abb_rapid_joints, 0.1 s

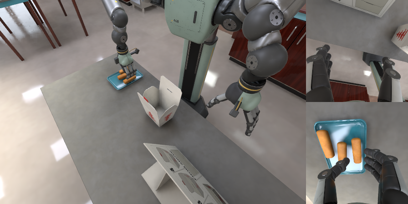R joints 117 31 -120 114 -67 14 89, 479 -147 910, 0 0 -100, 15 99 0, 36, tips 0 -28 145, 23 26 146, 0 26 146, -23 26 146. L joints -24 143 12 94 -61 44 -146, 517 449 1069, 0 0 -100, 0 -100 0, 126, tips 0 76 145, 23 -74 147, 0 -74 147, -23 -74 147. Torso joints 678. Base. Camera 902 453 1531, -45 -43 -79, -65 76 -4
T_ROB_R: MoveAbsJ [116.9,30.5,-119.9,114.3,-66.6,14.5,89.3], vmax, fine, tool0;
T_ROB_R: g_MoveTo 36.0;
T_ROB_R: Set_thumb [0.0,-28.0,145.3];
T_ROB_R: Set_index [23.0,25.7,146.3];
T_ROB_R: Set_middle [0.0,25.7,146.3];
T_ROB_R: Set_ring [-23.0,25.7,146.3];
T_ROB_L: MoveAbsJ [-24.4,142.5,11.7,94.3,-61.0,44.3,-146.1], vmax, fine, tool0;
T_ROB_L: g_MoveTo 126.1;
T_ROB_L: Set_thumb [0.0,75.7,144.9];
T_ROB_L: Set_index [23.0,-74.1,146.5];
T_ROB_L: Set_middle [0.0,-74.1,146.5];
T_ROB_L: Set_ring [-23.0,-74.1,146.5];
Set_torso [677.7];
Set_base [0.0,0.0,0.0];

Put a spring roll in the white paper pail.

T_ROB_R: MoveAbsJ [116.2,30.4,-120.1,114.5,-66.2,13.7,89.6], vmax, fine, tool0;
T_ROB_R: g_MoveTo 35.3;
T_ROB_R: Set_thumb [0.0,-27.5,144.8];
T_ROB_R: Set_index [23.0,25.0,146.3];
T_ROB_R: Set_middle [0.0,25.0,146.3];
T_ROB_R: Set_ring [-23.0,25.0,146.3];
